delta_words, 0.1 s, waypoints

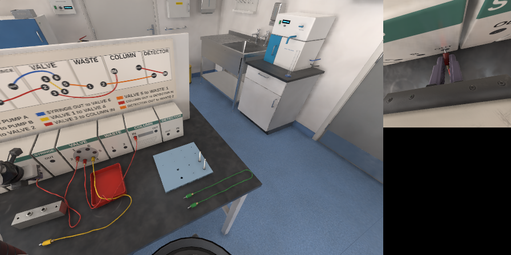R -675 604 365, -21 87 45, 91 0 42, 11. Base. Head 0 41. Camera 664, 0 66 75, 100 0 0

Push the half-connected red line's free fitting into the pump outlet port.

R left 5 away 12 tipaway 0 close 11 B500500500 E501500
